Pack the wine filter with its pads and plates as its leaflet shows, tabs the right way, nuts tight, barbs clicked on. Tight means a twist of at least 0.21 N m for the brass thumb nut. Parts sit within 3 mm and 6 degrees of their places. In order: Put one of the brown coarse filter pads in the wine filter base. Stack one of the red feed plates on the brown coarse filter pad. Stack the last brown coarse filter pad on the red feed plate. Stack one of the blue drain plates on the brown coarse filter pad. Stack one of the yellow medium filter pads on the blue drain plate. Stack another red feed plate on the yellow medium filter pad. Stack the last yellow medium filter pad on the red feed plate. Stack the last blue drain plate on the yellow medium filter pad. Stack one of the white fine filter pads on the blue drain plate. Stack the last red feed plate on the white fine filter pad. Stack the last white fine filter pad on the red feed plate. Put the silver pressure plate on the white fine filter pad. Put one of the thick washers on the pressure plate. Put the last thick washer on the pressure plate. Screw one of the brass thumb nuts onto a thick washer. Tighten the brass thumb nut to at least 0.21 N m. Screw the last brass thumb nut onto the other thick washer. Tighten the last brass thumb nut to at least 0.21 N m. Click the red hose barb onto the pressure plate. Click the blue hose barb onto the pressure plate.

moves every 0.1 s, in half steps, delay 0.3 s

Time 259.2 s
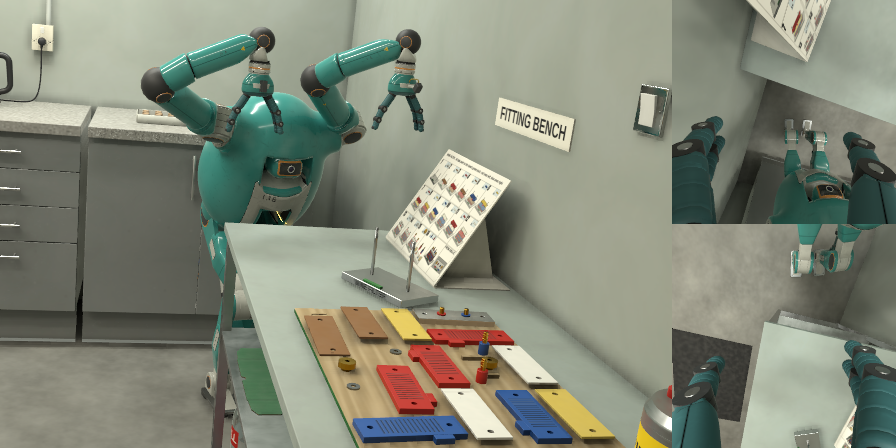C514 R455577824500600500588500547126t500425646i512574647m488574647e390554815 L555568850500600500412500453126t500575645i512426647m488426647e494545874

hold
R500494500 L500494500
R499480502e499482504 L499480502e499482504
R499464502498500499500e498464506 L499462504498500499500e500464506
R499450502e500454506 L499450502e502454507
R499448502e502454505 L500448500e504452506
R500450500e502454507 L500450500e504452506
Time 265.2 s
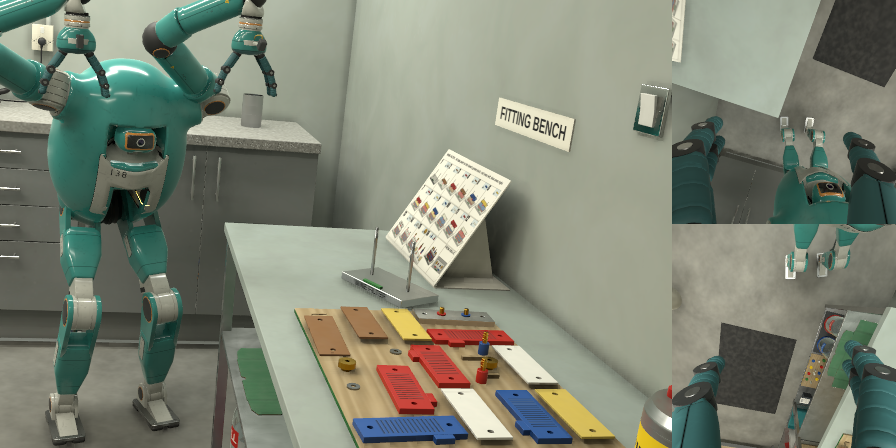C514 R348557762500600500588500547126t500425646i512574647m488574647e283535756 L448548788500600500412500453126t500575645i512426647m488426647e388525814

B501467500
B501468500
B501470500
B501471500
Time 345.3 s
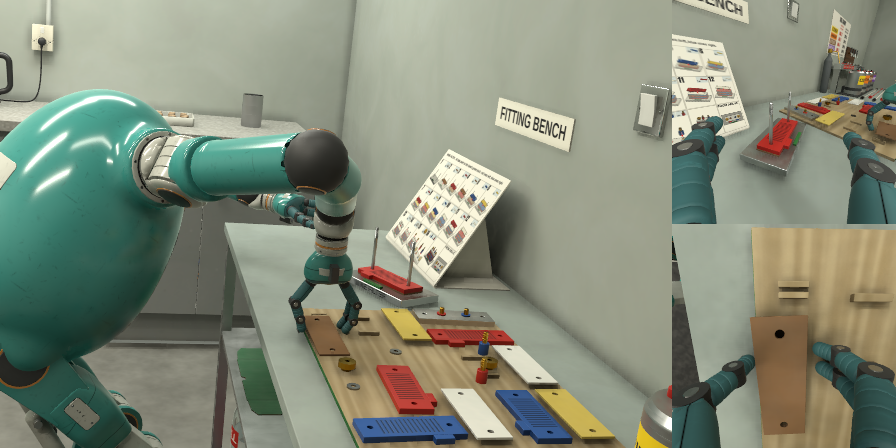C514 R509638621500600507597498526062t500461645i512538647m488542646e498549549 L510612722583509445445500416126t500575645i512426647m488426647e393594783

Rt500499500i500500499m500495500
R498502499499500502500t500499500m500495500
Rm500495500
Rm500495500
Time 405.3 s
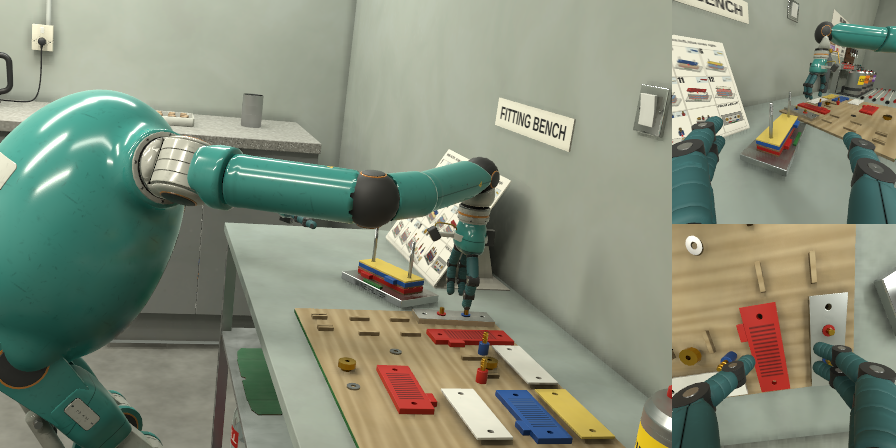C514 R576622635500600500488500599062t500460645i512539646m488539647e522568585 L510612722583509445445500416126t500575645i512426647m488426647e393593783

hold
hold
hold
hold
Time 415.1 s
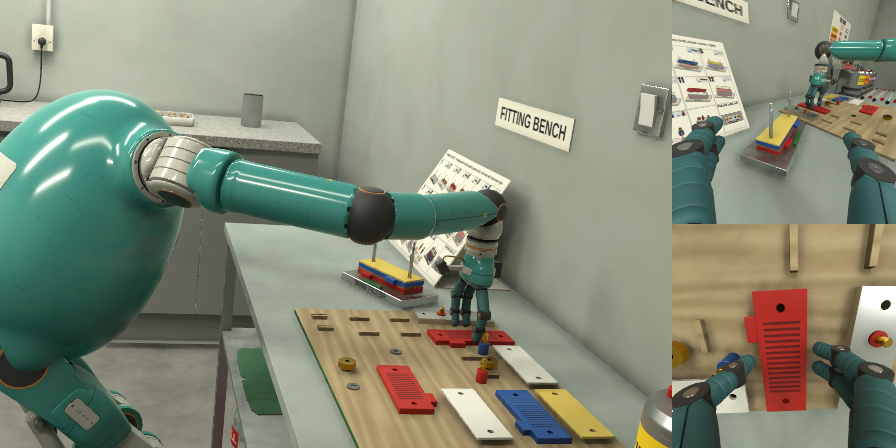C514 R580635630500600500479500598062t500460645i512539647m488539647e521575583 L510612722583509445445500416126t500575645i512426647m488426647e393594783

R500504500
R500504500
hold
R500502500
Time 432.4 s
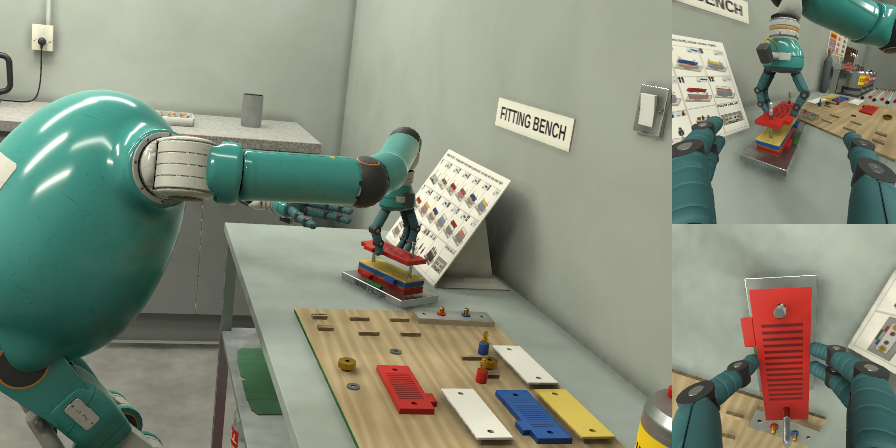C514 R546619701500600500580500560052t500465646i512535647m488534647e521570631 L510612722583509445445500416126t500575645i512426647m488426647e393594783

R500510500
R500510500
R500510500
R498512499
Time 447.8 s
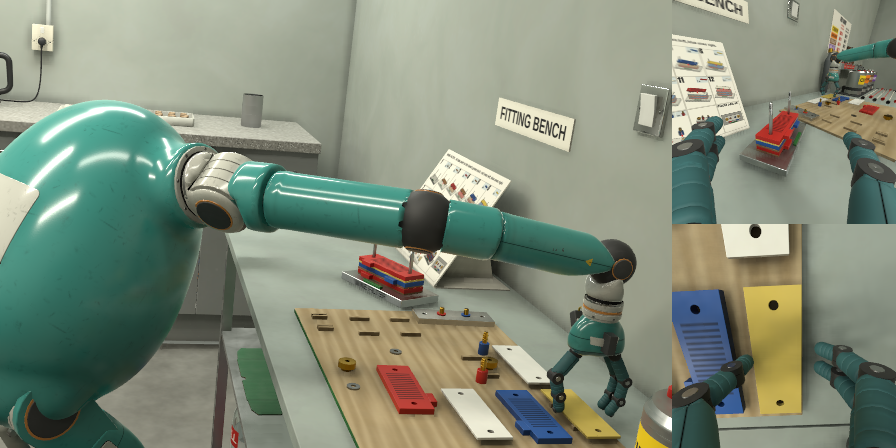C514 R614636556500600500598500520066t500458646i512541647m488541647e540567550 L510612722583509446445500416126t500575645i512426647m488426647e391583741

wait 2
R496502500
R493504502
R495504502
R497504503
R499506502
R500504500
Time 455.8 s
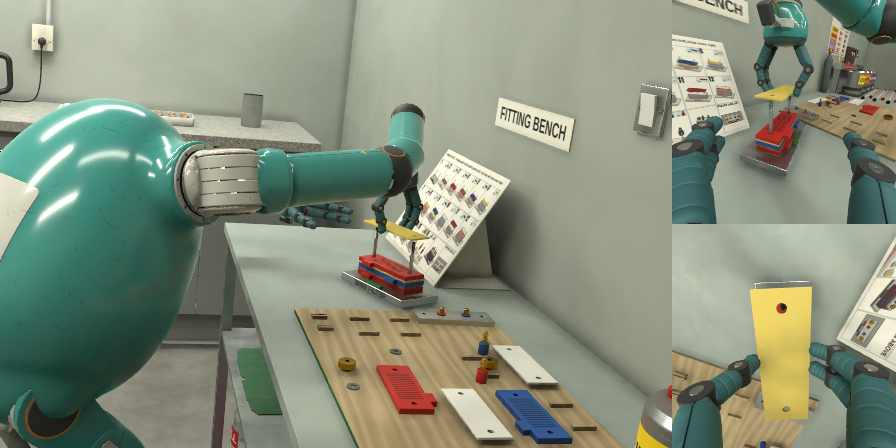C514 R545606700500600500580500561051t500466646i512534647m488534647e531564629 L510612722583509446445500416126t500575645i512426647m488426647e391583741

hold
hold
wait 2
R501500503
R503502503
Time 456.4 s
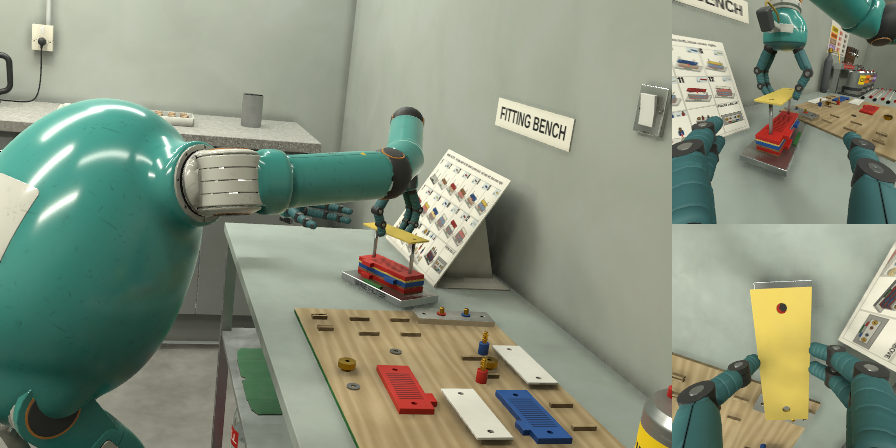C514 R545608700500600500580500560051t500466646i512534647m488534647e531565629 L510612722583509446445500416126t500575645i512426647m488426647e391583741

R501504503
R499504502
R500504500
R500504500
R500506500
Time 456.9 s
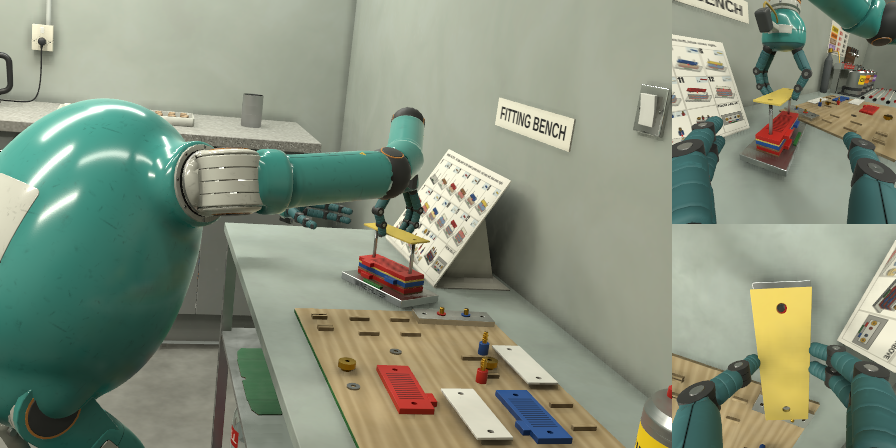C514 R546608701500600500580500560051t500466646i512534647m488534647e531565629 L510612722583509446445500416126t500575645i512426647m488426647e391583741

R500506500
R500508500
R500508500
R500508500
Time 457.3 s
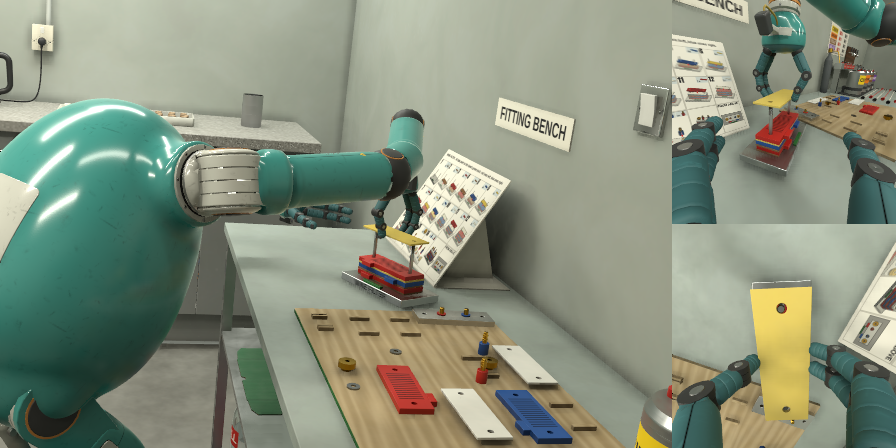C514 R546609701500600500580500560051t500466646i512534647m488534647e531566629 L510612722583509446445500416126t500575645i512426647m488426647e391583741

R500508500
R500510500
R500510500
R500508500
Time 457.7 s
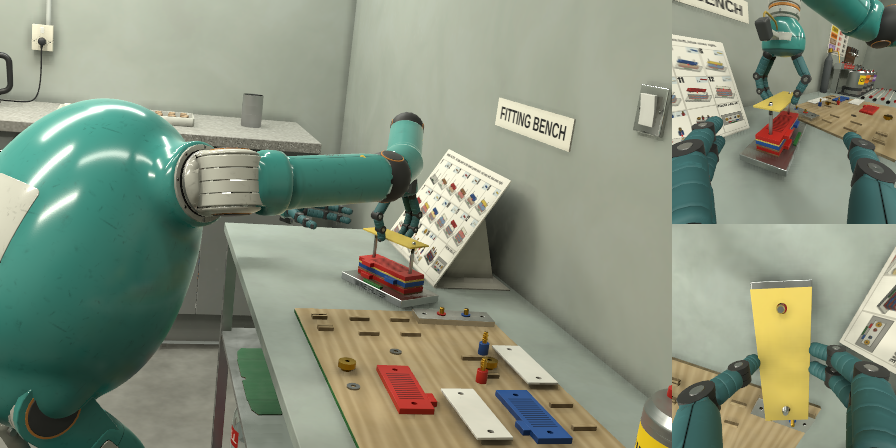C514 R546611701500600500580500560051t500466646i512534647m488534647e531567629 L510612722583509446445500416126t500575645i512426647m488426647e391583741

R500506500
hold
hold
R500500500
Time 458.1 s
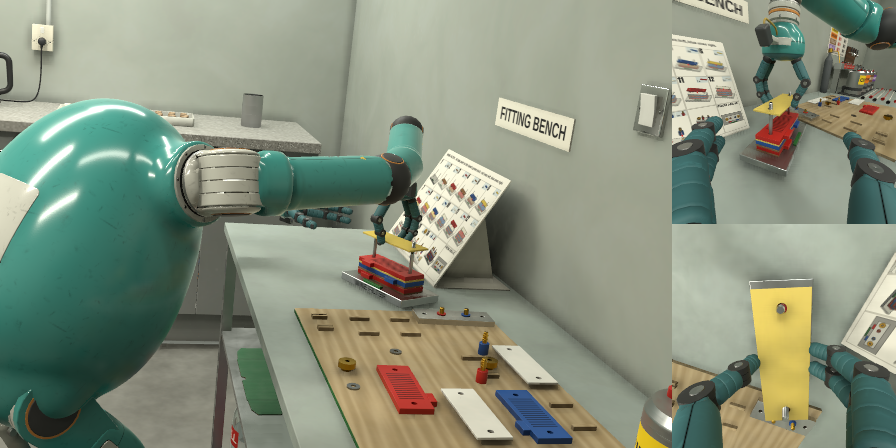C514 R546613701500600500580500560051t500466646i512534647m488534647e531568629 L510612722583509446445500416126t500575645i512426647m488426647e391583741

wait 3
R498502499
hold
R500504500
R500504500
R500506500
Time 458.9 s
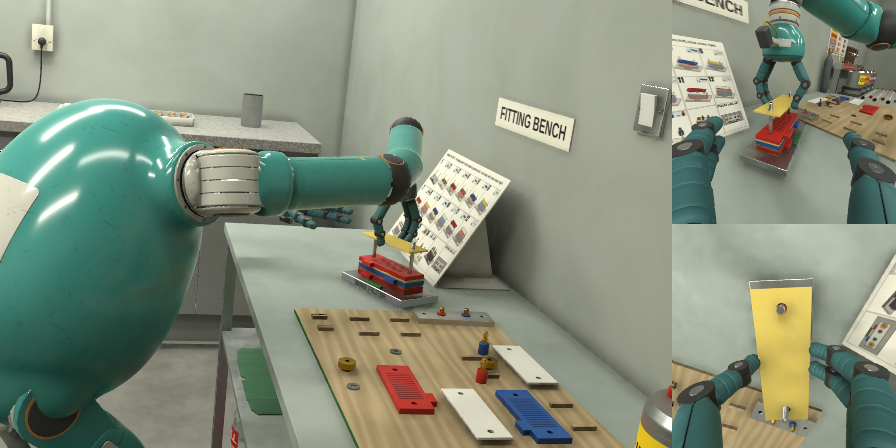C514 R546614701500600500580500560051t500466646i512534647m488534647e531568629 L510612722583509446445500416126t500575645i512426647m488426647e391583741

R500506500
R500506500
R500508500
R500510500
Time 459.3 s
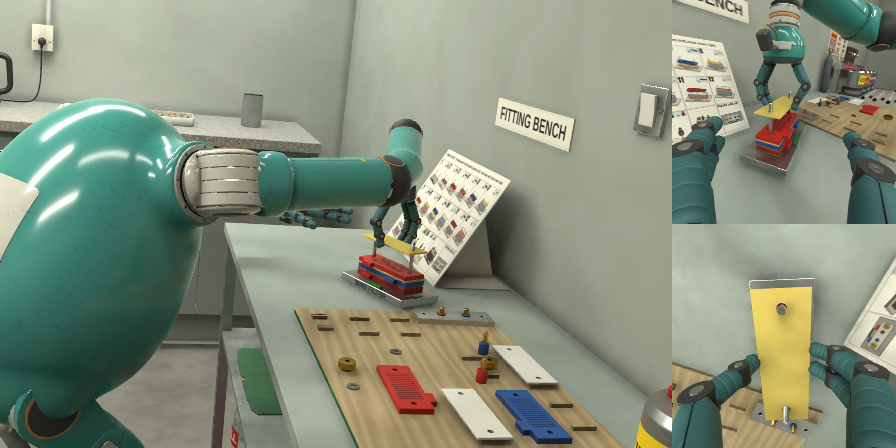C514 R546615701500600500580500560051t500466646i512534647m488534647e531569629 L510612722583509446445500416126t500575645i512426647m488426647e391583741

R500512500
R500512500
R500512500
R500510500e503498499
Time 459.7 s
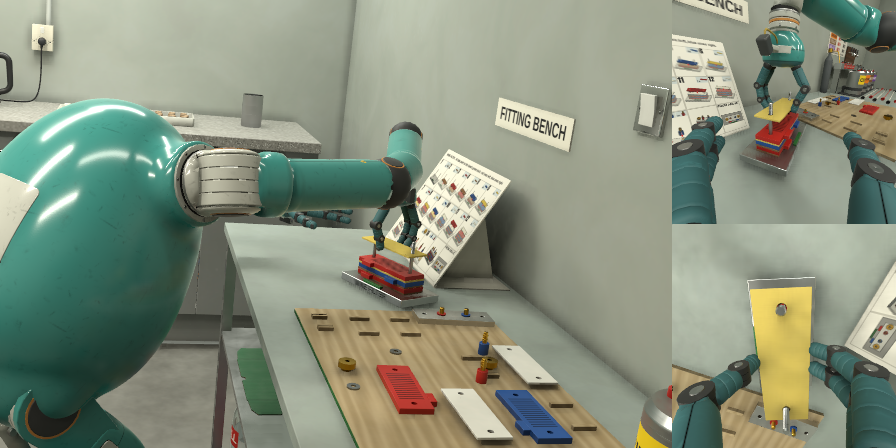C514 R546616701500600500580500560051t500466646i512534647m488534647e531570628 L510612722583509446445500416126t500575645i512426647m488426647e391583741

R500510500
R500510500
R501512498
R501512498
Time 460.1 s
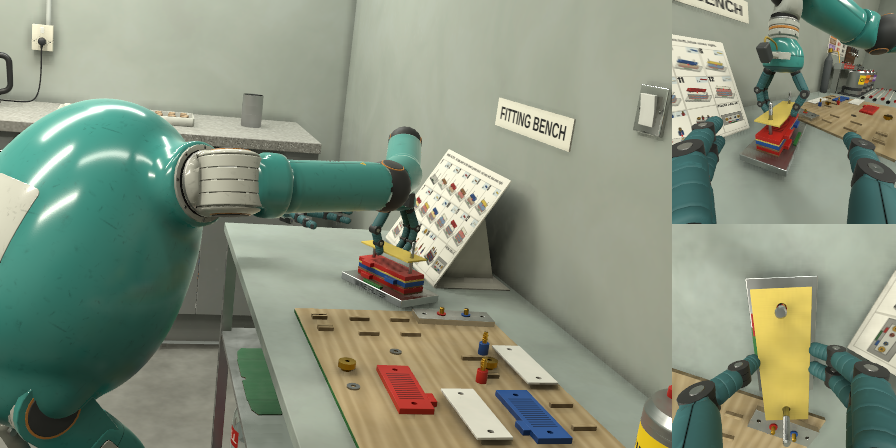C514 R546619701500600500580500560051t500466646i512534647m488534647e531570628 L510612722583509446445500416126t500575645i512426647m488426647e391583741

R500510500
R499510502
R500510500
R500510500
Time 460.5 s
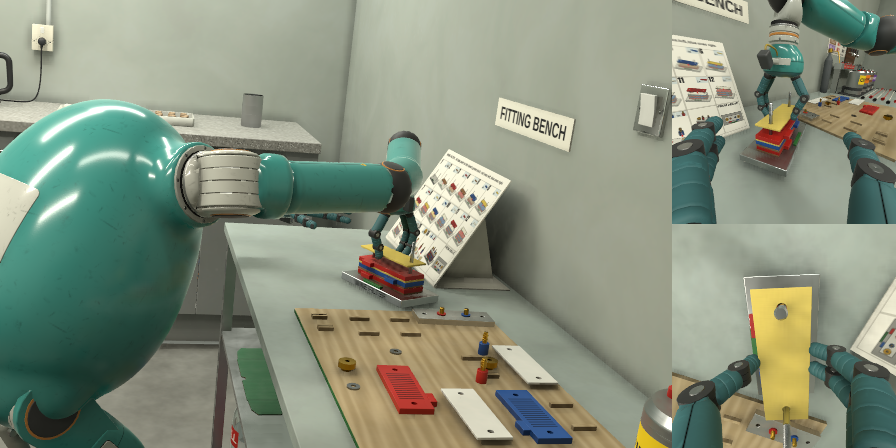C514 R546621701500600500580500560051t500466646i512534647m488534647e532572628 L510612722583509446445500416126t500575645i512426647m488426647e391583741

R500510500
R500512500
R500510500
R500508500
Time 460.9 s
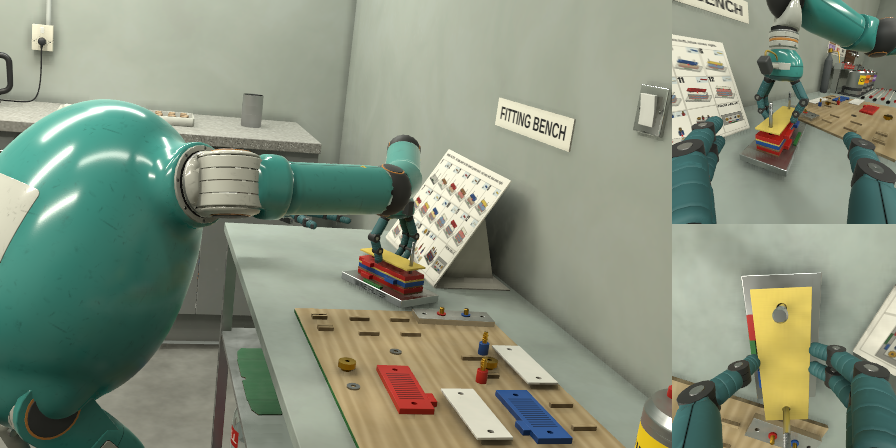C514 R546623701500600500580500560051t500466646i512534647m488534647e532573628 L510612722583509446445500416126t500575645i512426647m488426647e391583741

R500506500
R500504500
R500504500
hold
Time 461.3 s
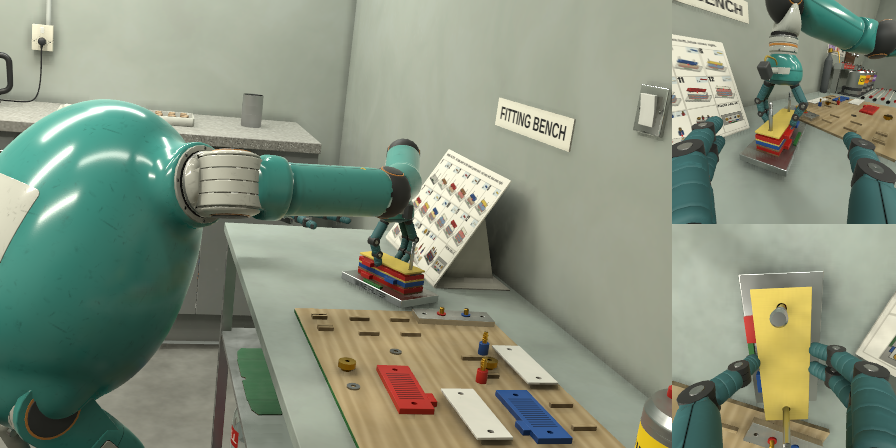C514 R546625701500600500580500560051t500466646i512534647m488534647e532574628 L510612722583509446445500416126t500575645i512426647m488426647e391583741

hold
hold
Rt500505499i500496500m500496500
Rt500501500i500499500m500499500
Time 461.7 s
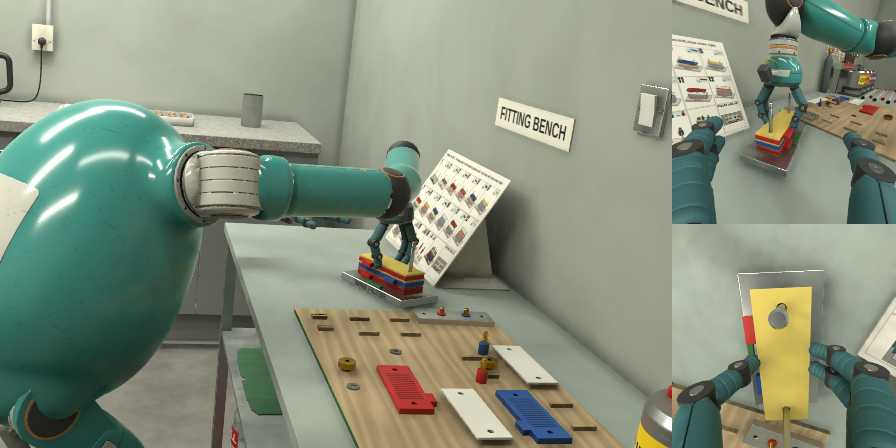C514 R546626701500600500580500560051t500466646i512534647m488534647e532574628 L510612722583509446445500416126t500575645i512426647m488426647e391583741

Rt500498500i500501500m500501500
Rt500497500i500503500m500503500
Rt500496500i500504500m500504500
Rt500495500i500505500m500505500
Rt500497500i500503500m500503500
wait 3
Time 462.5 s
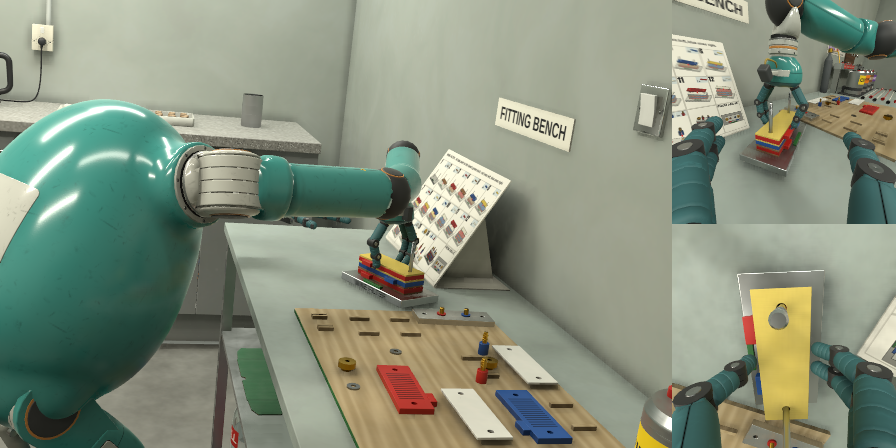C514 R546626701500600500580500560060t500461646i512538647m488538647e532574628 L510612722583509446445500416126t500575645i512426647m488426647e391583741

R500494500
R500484500t500499500i500501500m500501500
R500468500
R500456500t500498500i500502500m500502500
R501442498
R501432498t500498500i500502500m500502500
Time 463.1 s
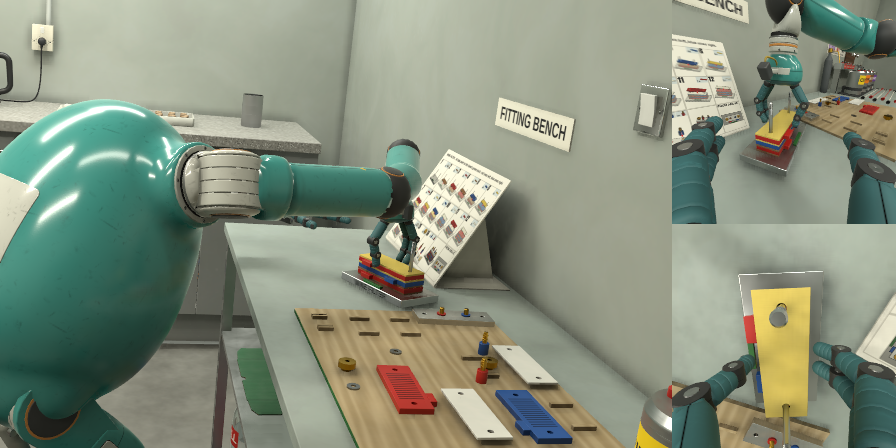C514 R546625701500600500580500560063t500459646i512540647m488539647e532573628 L510612722583509446445500416126t500575645i512426647m488426647e391583741

R502436494
R504448491
R507464477500502500500
R512478464500504500500
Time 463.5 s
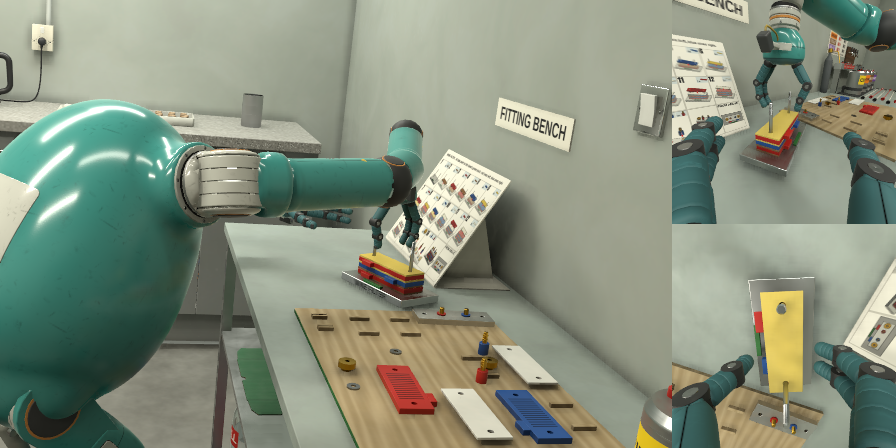C514 R546613701500600500580500560066t500458646i512541647m488541647e532568628 L510612722583509446445500416126t500575645i512426647m488426647e391583741

R518492447499506502500e531496448
R523500434499506502500
R526504422500506500500
R524504417500508500500
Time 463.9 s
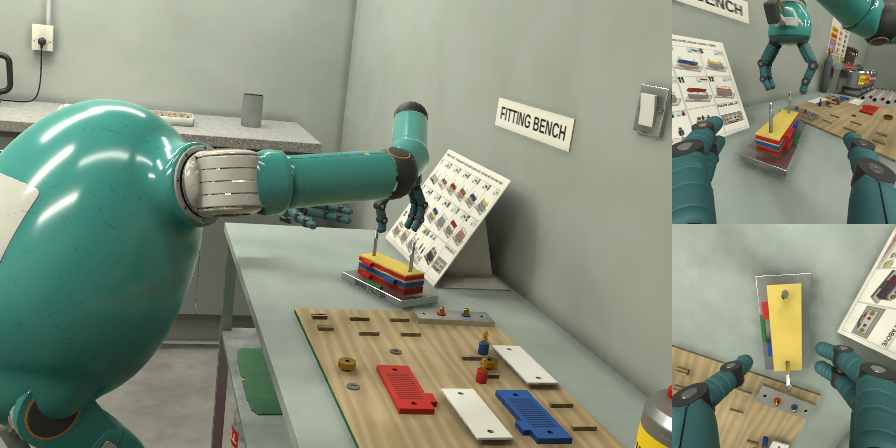C514 R547604696500600500581499559068t500457646i512542647m488542647e534564624 L510612722583509446445500416126t500575645i512426647m488426647e391583741

R523504412499508502500
R525502413499508502500
R526506411500508500500
R528508412500508500500
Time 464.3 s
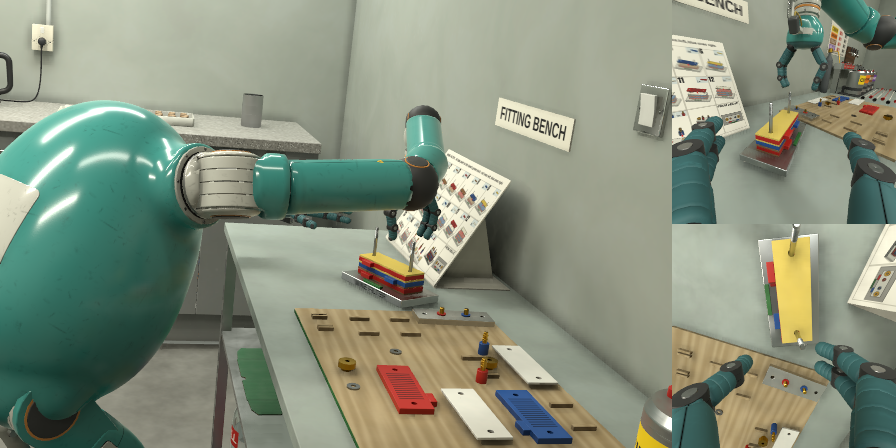C514 R552605680500600501584499555068t500457646i512542647m488542647e542565608 L510612722583509446445500416126t500575645i512426647m488426647e391583741

R528510412499508502500
R528512412497508501500e501488415
R528514412497508501500
R528514412500508500500
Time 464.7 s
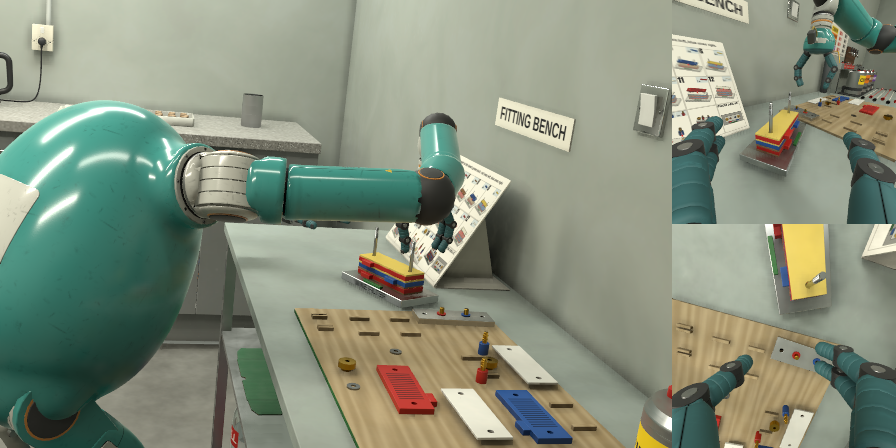C514 R558606661500600501587499550068t500457646i512542647m488542647e546566589 L510612722583509446445500416126t500575645i512426647m488426647e391583741

R525514413500508500500
R525512413500508500500
R528512412499510502500
R528512412499510502500
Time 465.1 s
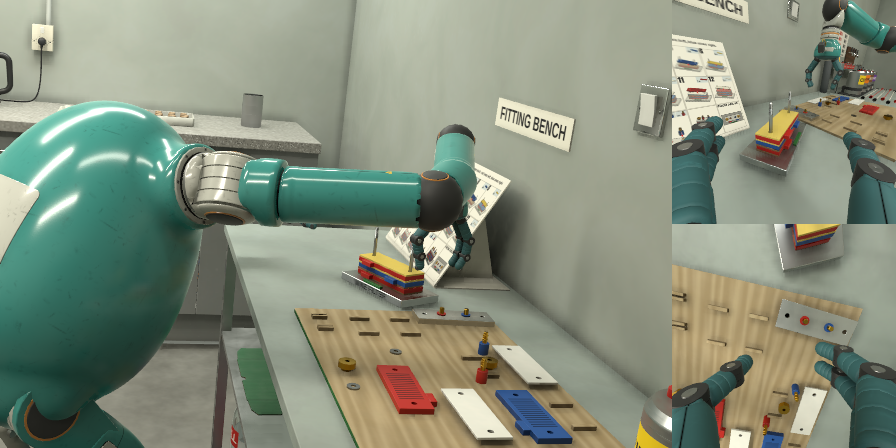C514 R564609642500600500590500545068t500457646i512542647m488542647e545564570 L510612722583509446445500416126t500575645i512426647m488426647e391583741

R526512411500508500500
R524512411500508500500t500501500i500499500m500499500
R524512411500508500500
R526512411500508500500
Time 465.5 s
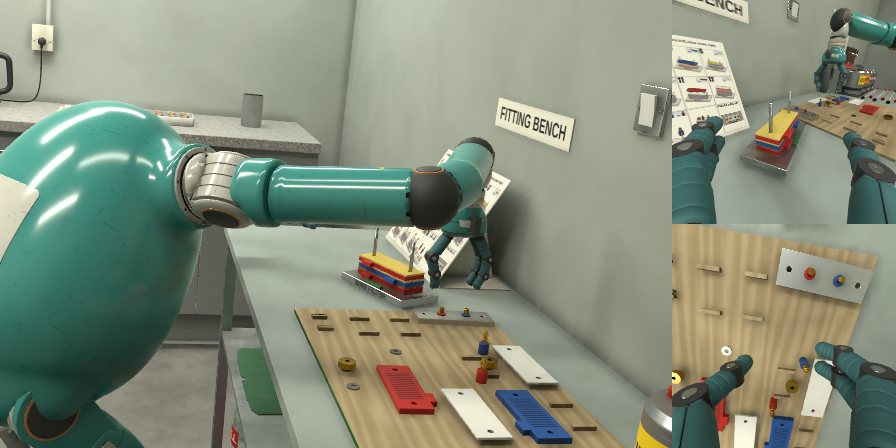C514 R570611623500600500592500538068t500457646i512542647m488542647e541559554 L510612722583509446445500416126t500575645i512426647m488426647e391583741

R526514411500508500500
R528514412500508500500
R527514414498510499500
R527512414498510499500
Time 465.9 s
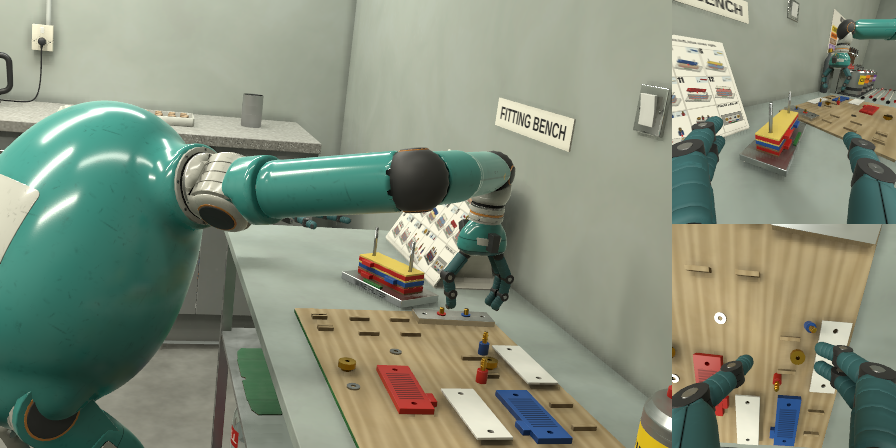C514 R575614603500600501594500533067t500457646i512541647m488541647e533550542 L510612722583509446445500416126t500575645i512426647m488426647e391583741

R525512413500508500500
R525514413500508500500
R528518412500508500500
R527522414500508500500
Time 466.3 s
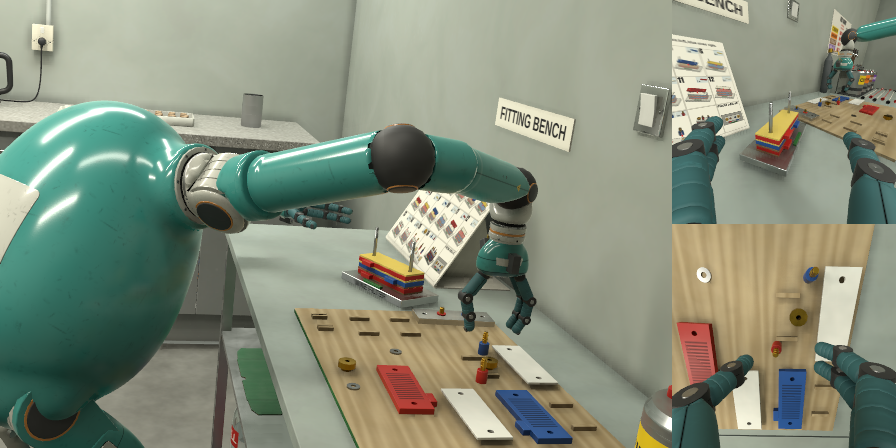C514 R581617585500600500596500526066t500457646i512541647m488541647e526542536 L510612722583509446445500416126t500575645i512426647m488426647e391583741

R525528424
R523536436
R521538450
R518534464
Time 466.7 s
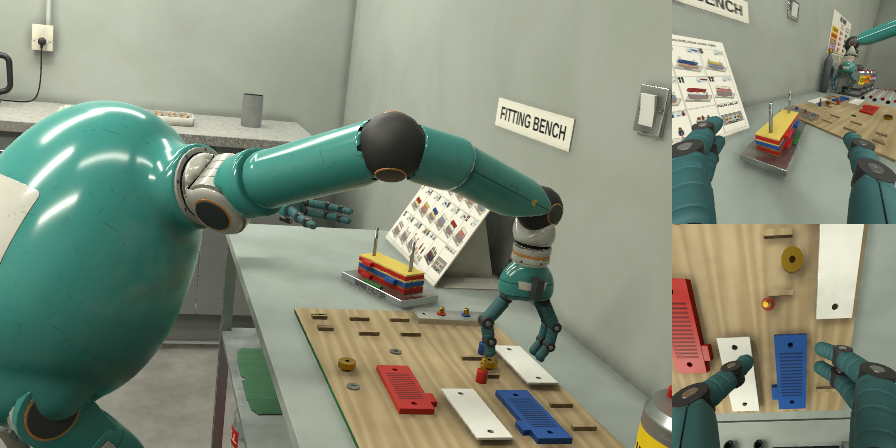C514 R587621566500600501598500520066t500458646i512541647m488541647e523539534 L510612722583509446445500416126t500575645i512426647m488426647e391583741

R511524476
R504514484
R501506492
hold
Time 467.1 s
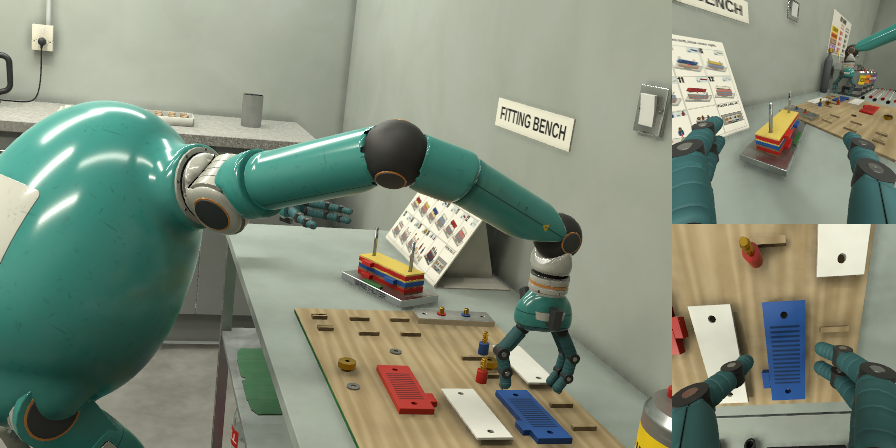C514 R591628554500600501598500520066t500458646i512541647m488541647e525542535 L510612722583509446445500416126t500575645i512426647m488426647e391583741

hold
hold
hold
R500502500t500501500i500499500
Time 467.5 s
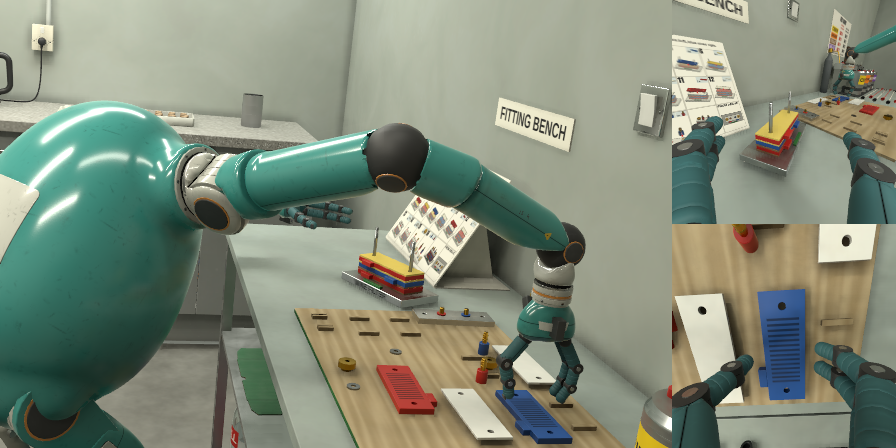C514 R592630552500600500598500520066t500458646i512541647m488541647e525542535 L510612722583509446445500416126t500575645i512426647m488426647e391583741

R500506500
R500512500t500502500i500498500m500498500
R500512500t500506499i500496499m500495499
R502512501498500499500t500501500i500499500m500499500
R502512501t500499500
R499512502
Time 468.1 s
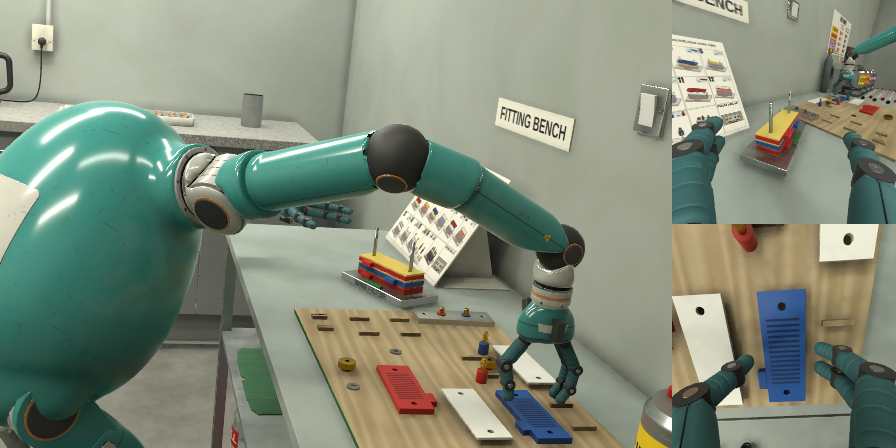C514 R592632552500600500598500520065t500458646i512541647m488541647e526543535 L510612722583509446445500416126t500575645i512426647m488426647e391583741

R500510500
R500510500
R500512500
R500510500
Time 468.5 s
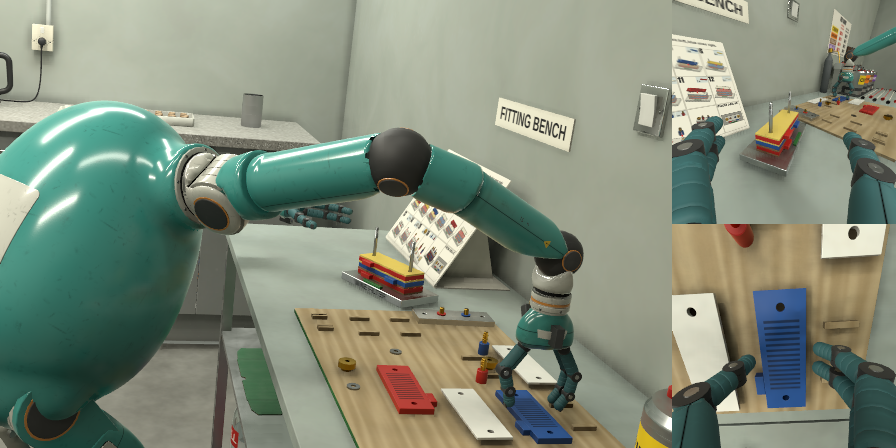C514 R592634553500600500598500520062t500460645i512540647m488539647e526544535 L510612722583509446445500416126t500575645i512426647m488426647e391583741

R500506500
R500504500
R500504500
R500504500
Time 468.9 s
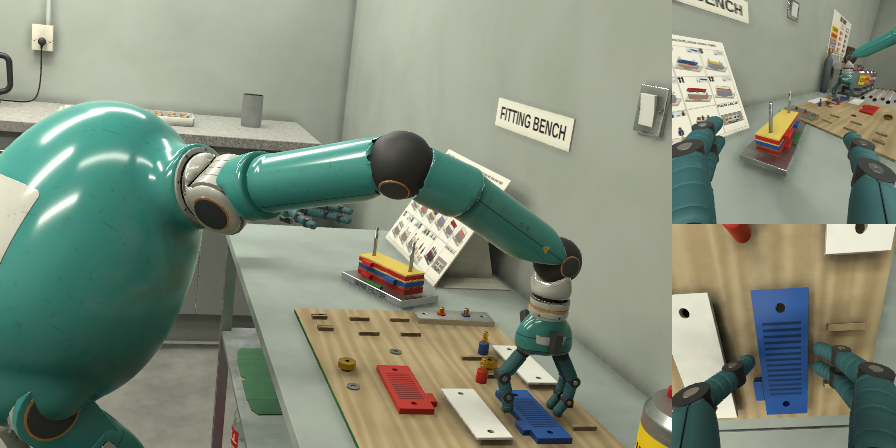C514 R592636553500600500598500520063t500459645i512540647m488539647e527545535 L510612722583509446445500416126t500575645i512426647m488426647e391583741

R502504501
hold
R500502500
R500502500
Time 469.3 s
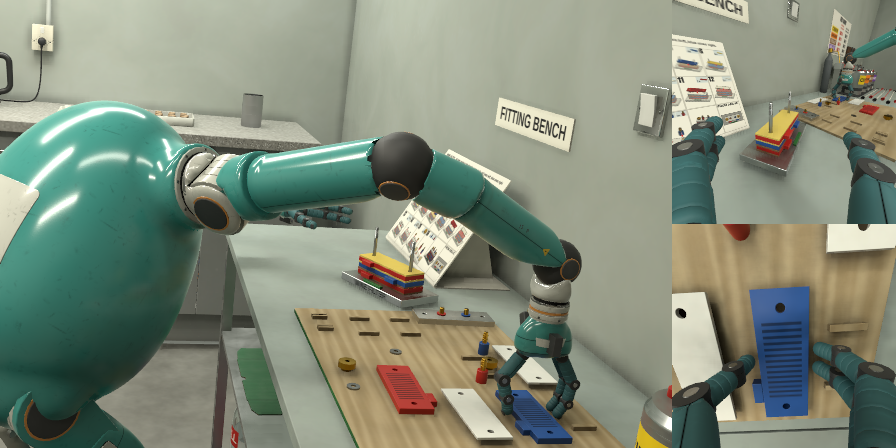C514 R592637552500600499598500520063t500459645i512540647m488539647e527545536 L510612722583509446445500416126t500575645i512426647m488426647e391583741

R500504500
hold
R500500500
Ri500501500m500501500
hold
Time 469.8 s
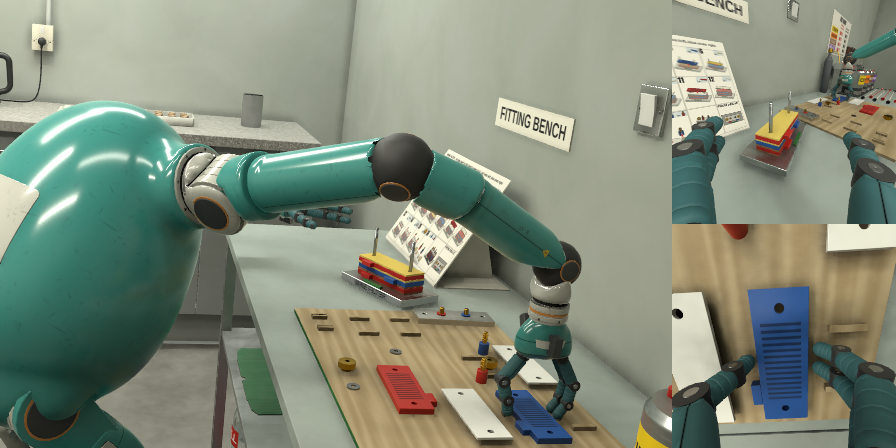C514 R592638553501600500598500520063t500459645i512539647m488539647e527546536 L510612722583509446445500416126t500575645i512426647m488426647e391583741

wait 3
Rt500503500i500497500m500497500
Rt500505500i500495500m500495500
Rt500505500m500495500
Rt500505500i500495500m500495500
Rt500505500i500495500m500495500
Rt500500499i500495500m500499500
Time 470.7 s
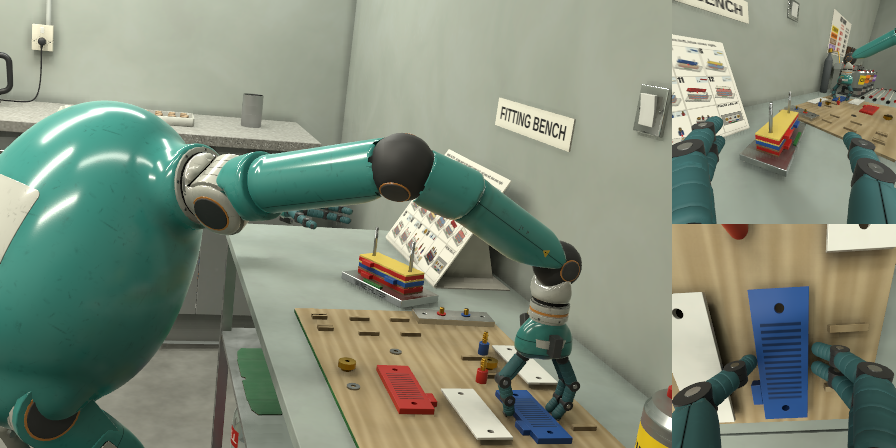C514 R592638553500600500598500520057t500462645i512537647m488537647e527546536 L510612722583509446445500416126t500575645i512426647m488426647e391583741

Rt500503500i500498500m500498500
Rt500506499i500496499m500496499
Rt500507499i500497499
Rt500507499i500496499m500495499
hold
hold
R500502500
hold
R498504499
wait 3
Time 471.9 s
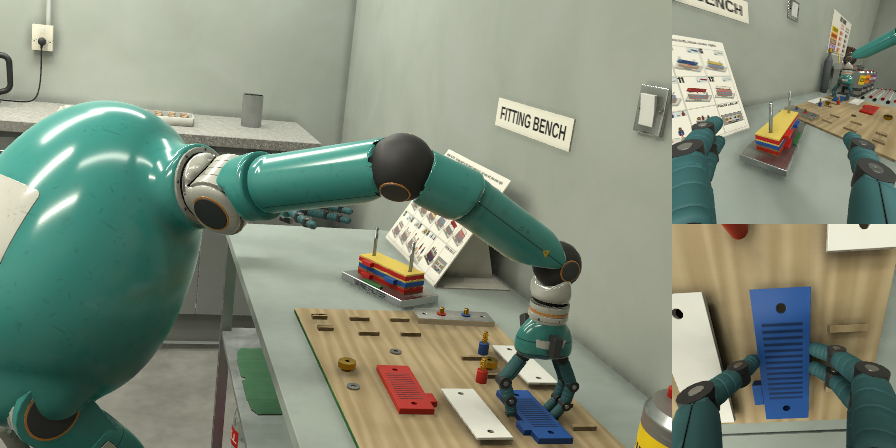C514 R592638553500600500598500520052t500465645i512534646m488534646e528546536 L510612722583509446445500416126t500575645i512426647m488426647e391583741

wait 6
R500500500
R500496500
R500490500
R500484500
R498480499
R498480499
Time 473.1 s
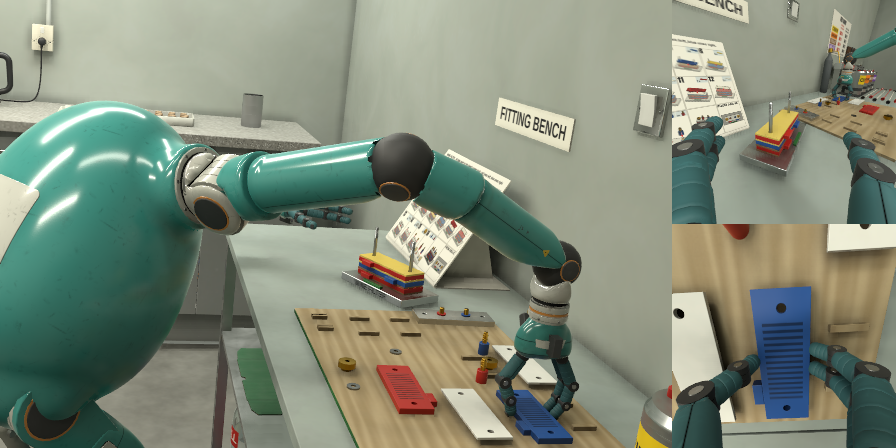C514 R592637552500600499598500520052t500465645i512535646m488535646e527546536 L510612722583509446445500416126t500575645i512426647m488426647e391583741

R500480500
R500480500
R500480500
R499482502
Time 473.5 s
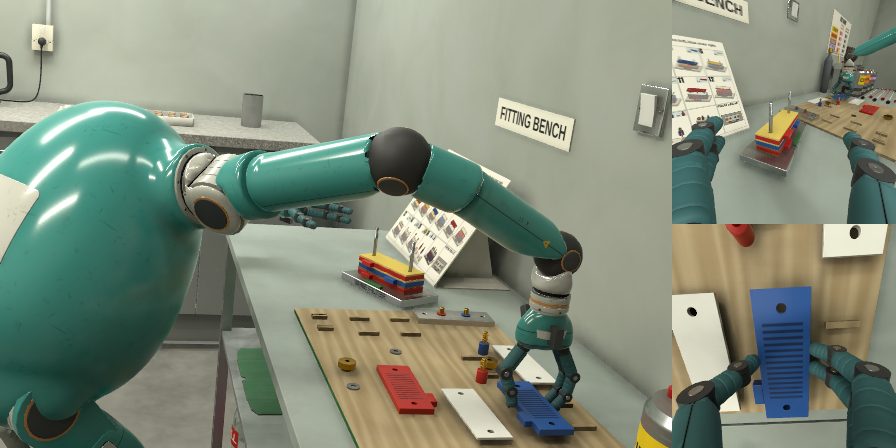C514 R592633552500600500598500520052t500465645i512535646m488535646e526544535 L510612722583509446445500416126t500575645i512426647m488426647e391583741

R500482500
R500482500
R500482500
R500486500
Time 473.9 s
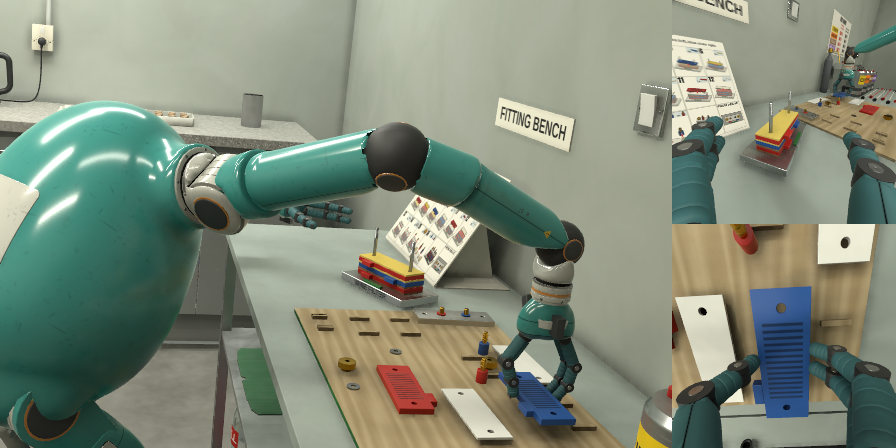C514 R592629553500600500598500520052t500465645i512535646m488535646e525542535 L510612722583509446445500416126t500575645i512426647m488426647e391583741

R502488501
hold
hold
hold
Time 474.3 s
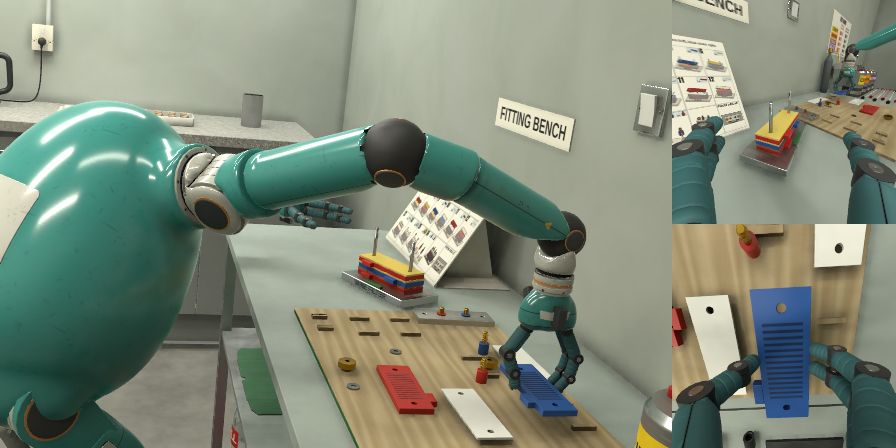C514 R592626553500600500598500520052t500465645i512535646m488535646e524541535 L510612722583509446445500416126t500575645i512426647m488426647e391583741

R499500504
R497498507500498500500
R495496513
R495494518
R494494521500498500500
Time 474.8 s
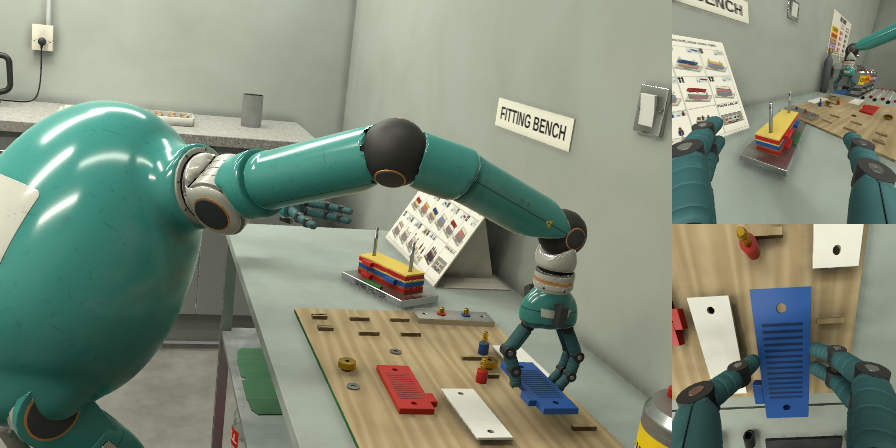C514 R592626553500600500598500520052t500465645i512535646m488535646e524541535 L510612722583509446445500416126t500575645i512426647m488426647e391583741

R492494525
R490492532500496500500
R486492537500496500500
R483490543500496500500
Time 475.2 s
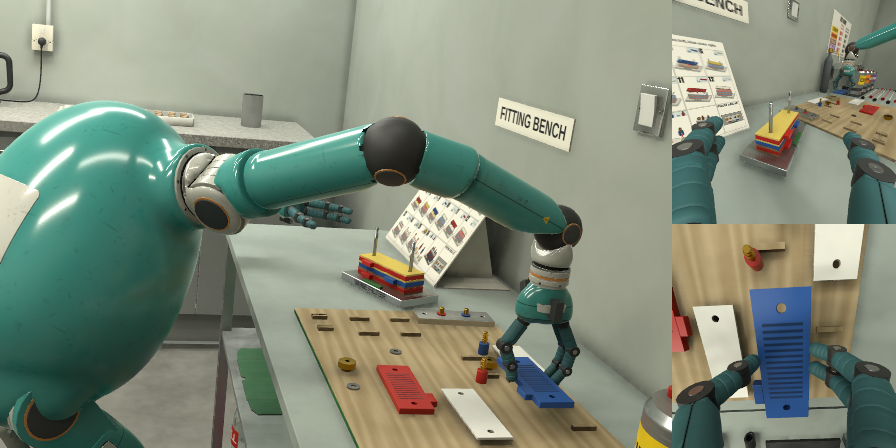C514 R591625556500600500598500521052t500465645i512535646m488535646e524540535 L510612722583509446445500416126t500575645i512426647m488426647e391583741

R484488547502496501500
R484488554502494501500
R482488557500494500500
R481486561500494500500
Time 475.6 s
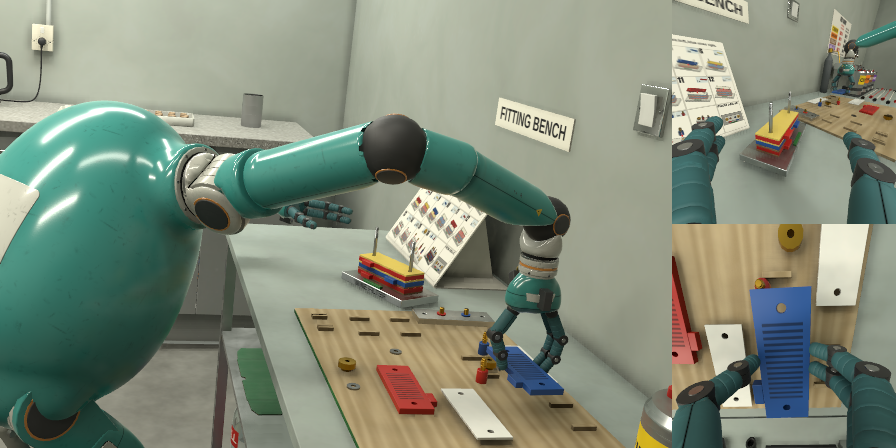C514 R588623564500600499597500524052t500465645i512535646m488535646e524540535 L510612722583509446445500416126t500575645i512426647m488426647e391583741

R480486563500494500500
R480486563500492500500
R482484564500492500500
R482486564502494501500
